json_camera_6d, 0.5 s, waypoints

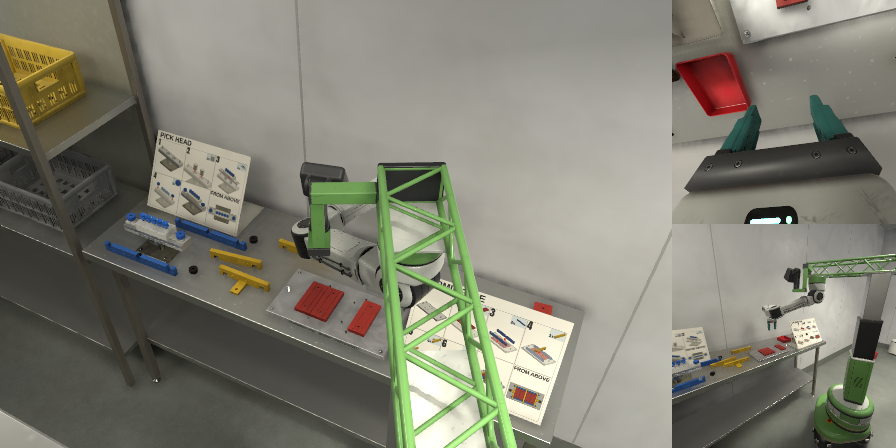R 212 80 1894, 1 76 65, -89 -29 36, 70. Base. Camera 1475, -1 -76 -65
{"arm": {"position": [0.212, 0.080, 1.894], "rotation": [-0.458, 0.584, -0.670, -0.889, -0.289, 0.356], "gripper": 0.070}, "base": [0.000, 0.000, 0.000]}

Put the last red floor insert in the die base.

{"arm": {"position": [0.315, 0.081, 1.897], "rotation": [-0.431, 0.595, -0.678, -0.902, -0.273, 0.334], "gripper": 0.070}, "base": [0.000, 0.000, 0.000]}
